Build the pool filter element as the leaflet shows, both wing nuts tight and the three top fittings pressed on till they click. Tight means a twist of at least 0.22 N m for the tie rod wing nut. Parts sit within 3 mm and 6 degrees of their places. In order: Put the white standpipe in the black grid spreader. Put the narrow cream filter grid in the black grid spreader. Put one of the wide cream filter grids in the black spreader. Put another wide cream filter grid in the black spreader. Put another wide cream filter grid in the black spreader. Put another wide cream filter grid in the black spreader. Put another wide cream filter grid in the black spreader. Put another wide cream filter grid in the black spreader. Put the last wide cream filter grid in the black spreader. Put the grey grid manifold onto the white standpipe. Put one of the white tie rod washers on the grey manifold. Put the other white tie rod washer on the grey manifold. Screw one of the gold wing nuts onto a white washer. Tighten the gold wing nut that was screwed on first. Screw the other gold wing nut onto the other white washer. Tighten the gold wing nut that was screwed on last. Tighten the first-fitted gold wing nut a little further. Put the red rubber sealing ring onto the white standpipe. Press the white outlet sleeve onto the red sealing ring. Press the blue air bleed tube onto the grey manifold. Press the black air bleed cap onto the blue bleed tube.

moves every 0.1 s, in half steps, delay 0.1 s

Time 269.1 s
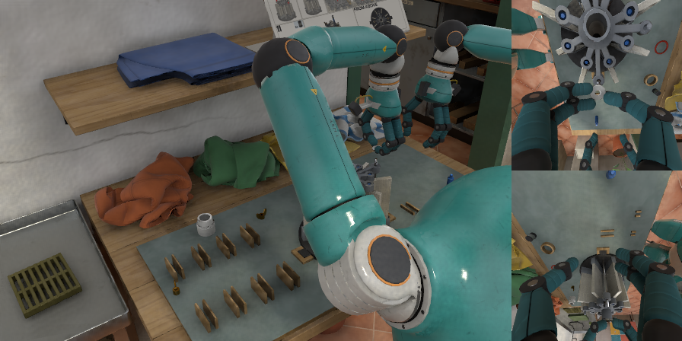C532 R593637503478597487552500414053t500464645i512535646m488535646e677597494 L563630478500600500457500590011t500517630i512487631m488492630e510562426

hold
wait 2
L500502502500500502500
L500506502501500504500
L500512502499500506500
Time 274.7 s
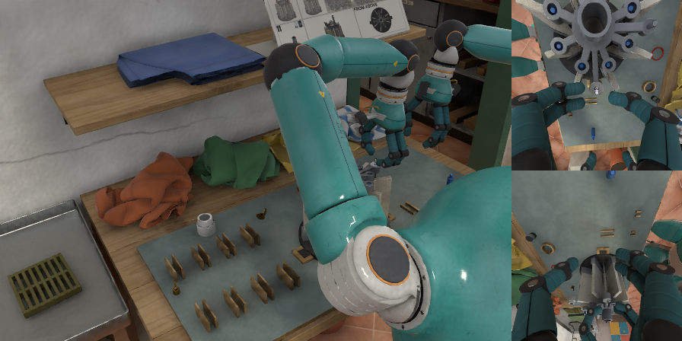C532 R593637503478597487552500414053t500464645i512535646m488535646e677598494 L563636478488599500456494590030t500524630i512477631m488477631e514565430

L486462501500496490500
L482466502499496488500
L482470504499494488500
L486478503500496490500
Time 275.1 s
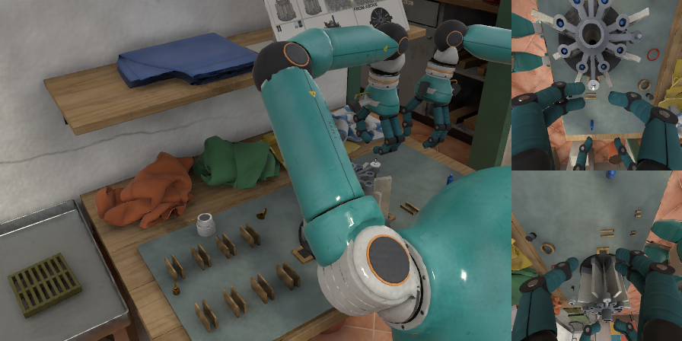C532 R593637503478597487552500414053t500464645i512535646m488535646e677598494 L560628479495600500454498589030t500524630i512477631m488477631e510564427

L490484502501498494500
L494490501501498496500
L498496500500498498500
hold
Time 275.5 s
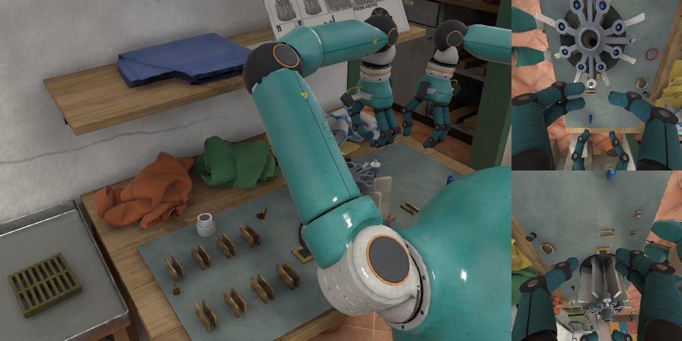C532 R593637503478597487552500414053t500464645i512535646m488535646e677598494 L558625479500600500452500588030t500524630i512477631m488477631e507563425

hold
hold
Lt500506506i500494505m500494506
Lt500519514i500478514m500479515
Lt500538516i500461516m500461516
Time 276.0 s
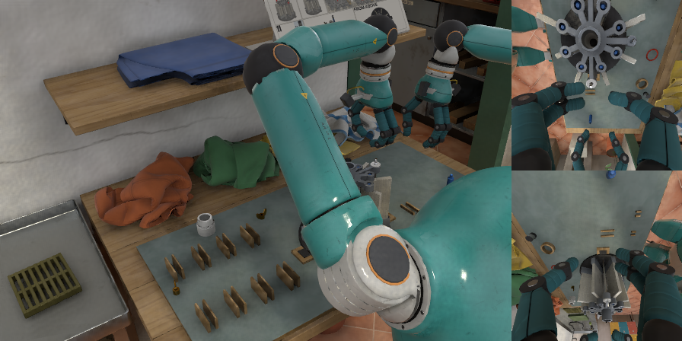C532 R593637503478597487552500414053t500464645i512535646m488535646e677598494 L558625479500600500452500587032t500525631i512476632m488476632e507564425

Lt500539510i500457509m500457509
Lt500528503
Lt500517498i500486498
Lm500496499
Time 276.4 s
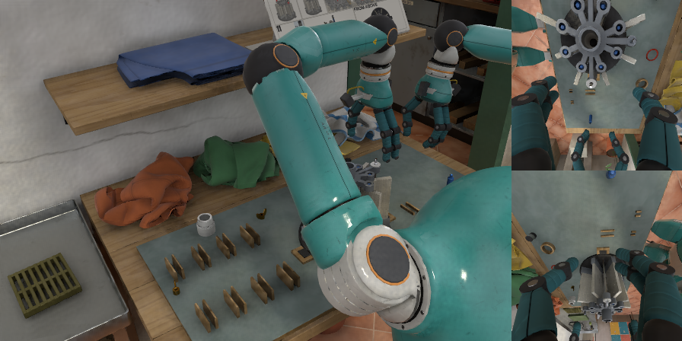C532 R593637503478597487552500414053t500464645i512535646m488535646e677598494 L558625479500600500452500588124t500569647i512429647m488428647e507564425

Lt500504499i500498500
L498500500t500496500i500505500m500504500
L486500501500498500500t500487500i500513500m500512500
L472500502500496500500m500512500
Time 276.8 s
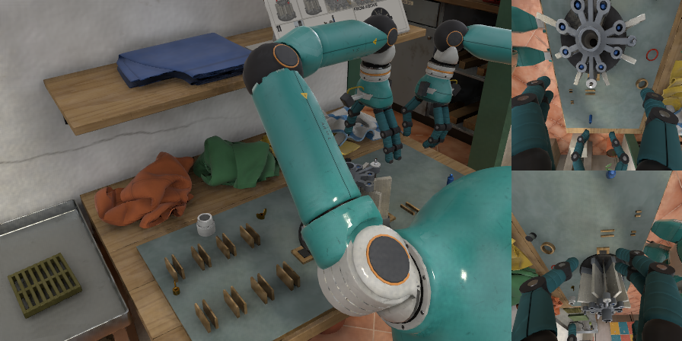C532 R593637503478597487552500414053t500464645i512535646m488535646e677598494 L558625479500600500452500588126t500574646i512427647m488427647e507564425

L453500502500496500500t500490500i500511500m500511500
L441500503500494500500t500493500i500512500m500511500
L433500505500492500500t500495500i500512500m500511500
L434500506500492500500t500495500i500511500m500511500
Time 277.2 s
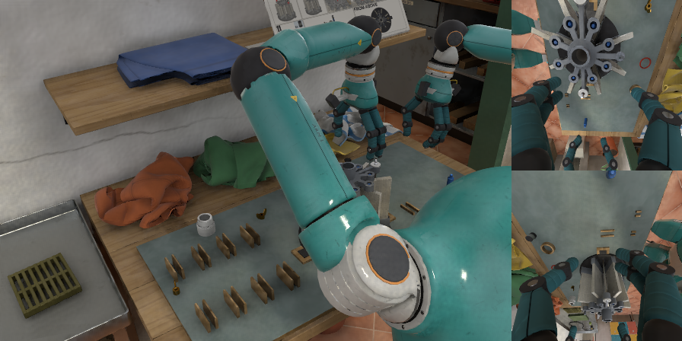C532 R593637503478597487552500414053t500464645i512535646m488535646e677598494 L549625480500600500448500586099t500559646i512443647m488443647e501564423

L434500506500494500500t500494500i500512500m500511500e469502480
L434500508500494500500t500493500i500512500m500511500
L436498508500492500500t500491500i500512500m500511500
L434502506500492502500t500491500i500512500m500511500
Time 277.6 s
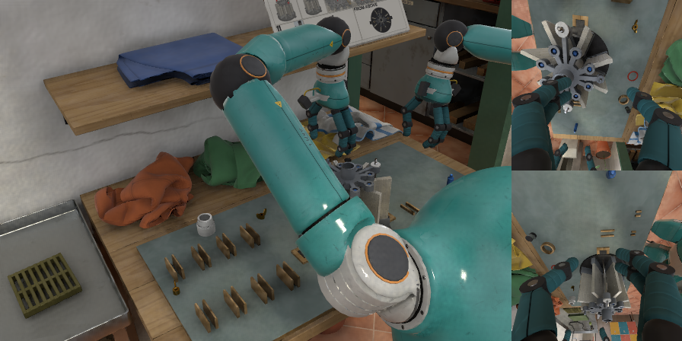C532 R593637503478597487552500414053t500464645i512535646m488535646e677598494 L535625481500600500444500583078t500553646i512458647m488456647e493565419

L436502506500494502500t500491500i500512500m500512500
L435506504500494500500t500491500i500510500m500512500
L435516504500492500500t500491500i500505500m500506500
L442526505500492500500t500488500i500504500m500505500
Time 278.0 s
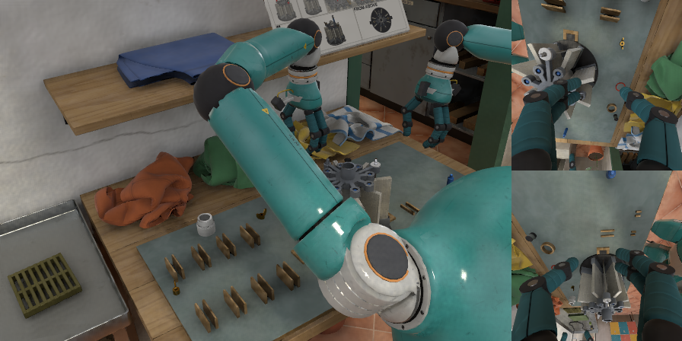C532 R593637503478597487552500414053t500464645i512535646m488535646e677598494 L519626483500600500439500579051t500540646i512473647m488471647e485569415

L448536507500494500500t500488500i500502500
L455544508500494500500t500498499i500503499m500504499
L463552508500494500500t500496499i500505499m500506499
L467554507500496502500i500501500m500502500
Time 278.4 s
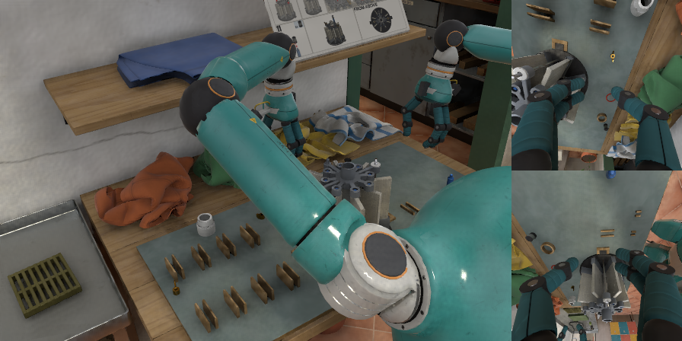C532 R593637503478597487552500414053t500464645i512535646m488535646e677598494 L508635484500600500435500576038t500531646i512476646m488475647e481574414

L469558507500496502500t500493499i500502500m500503499
L471556506500496500500t500493499i500502499m500502499e489520505
L473558506500496500500t500499500i500498500m500498500
L477558507500496500500t500501501
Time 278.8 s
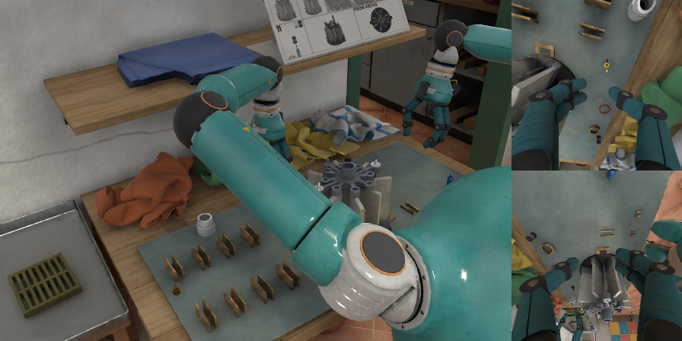C532 R593637503478597487552500414053t500464645i512535646m488535646e677597494 L502646485500600500433500574030t500525645i512478646m488478646e479578415

L481564508
L486560511
L490554508
L491546506
